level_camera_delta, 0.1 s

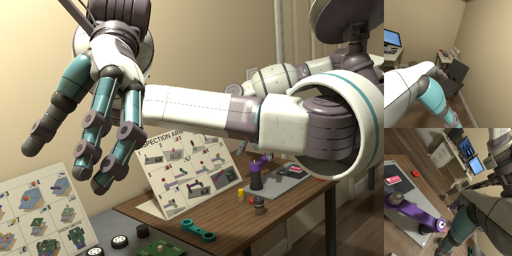R 185 572 1558, -23 94 -26, 77 1 -64, 82, tips 21 -12 152, 22 126 154, 8 54 98. L -157 137 432, -53 70 -48, -67 0 74, 119, tips 21 14 152, 30 -130 154, 6 -130 154. Base. Camera 720, -3 27 96, 99 10 0

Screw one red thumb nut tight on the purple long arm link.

R500500500500500500501t500499500i499504499m500500495 L500500500t500500500i500500500m500500500 B500500500
